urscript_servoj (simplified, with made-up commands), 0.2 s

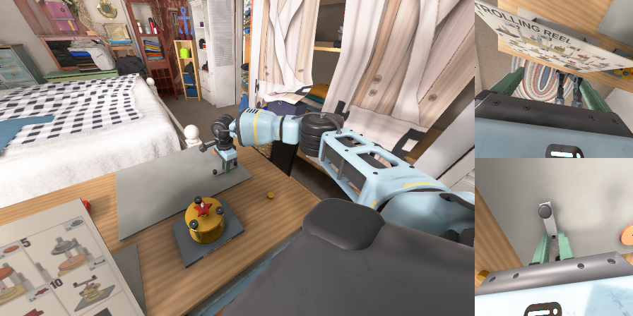R joints 112 40 -96 69 -91 80 -56, 618 -328 21, 1 0 -100, 100 -9 1, 17. L joints 5 138 41 104 134 -87 40, 436 283 338, 0 0 -100, 0 -100 0, 110. Torso joints 401. Base. Head -38 39. Camera 183 -53 497, 61 -48 -63, -62 -79 0
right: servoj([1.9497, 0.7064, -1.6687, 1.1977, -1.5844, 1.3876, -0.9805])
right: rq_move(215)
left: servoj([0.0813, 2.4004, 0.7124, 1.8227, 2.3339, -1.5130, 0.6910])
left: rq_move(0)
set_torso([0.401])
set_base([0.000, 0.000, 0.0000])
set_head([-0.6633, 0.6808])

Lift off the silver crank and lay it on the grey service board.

right: rq_move(168)
set_base([0.000, 0.000, -0.0001])
